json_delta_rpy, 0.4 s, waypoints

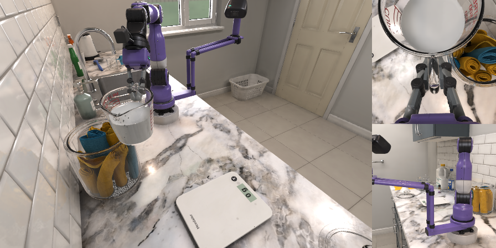R 297 -167 285, 52 -29 -80, -49 -87 0, 8. Camera 742 -251 498, -73 37 -58, 47 88 -3

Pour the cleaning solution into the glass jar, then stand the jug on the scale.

{"arm": {"position": {"x": 47.2, "y": 24.7, "z": -7.6}, "rotation": {"roll": -0.8, "pitch": -1.2, "yaw": 7.1}, "grip": 0.00}}
